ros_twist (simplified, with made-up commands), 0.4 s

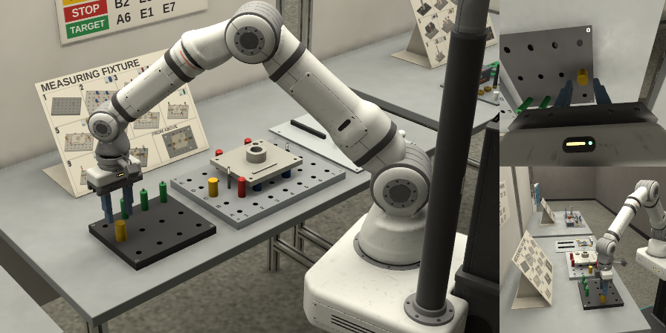R 615 225 89, 0 0 -100, 26 97 0, 39. Camera -390 1185 949, 49 -72 -48, -83 -56 0

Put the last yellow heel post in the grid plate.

twist: {linear: {x: 0.000, y: 0.001, z: -0.088}, angular: {x: 0.00, y: 0.00, z: 0.00}}
gripper: {position: 0.039}
